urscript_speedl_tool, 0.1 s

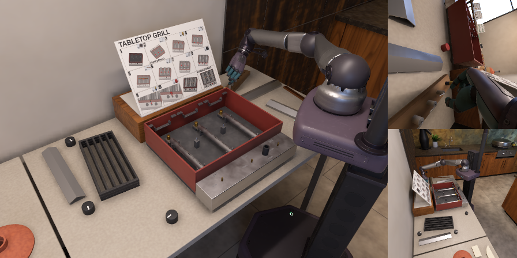R 187 762 1312, -46 88 6, -15 -1 -99, 13, tips 15 27 124, 16 67 125, 6 44 74, -10 40 66, -21 39 59. Base. Camera 833, 0 64 77, 100 -1 0

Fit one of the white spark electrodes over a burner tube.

speedl(in_tool([-0.002, -0.003, -0.008, -0.10, -0.01, -0.17]), a=5)
rq_move(220)
set_thumb([0.000, 0.000, 0.000])
set_index([0.000, 0.000, 0.000])
set_middle([0.000, 0.000, 0.000])
set_ring([0.000, 0.000, 0.000])
set_little([0.000, 0.000, 0.000])
set_base([0.000, 0.000, 0.00])
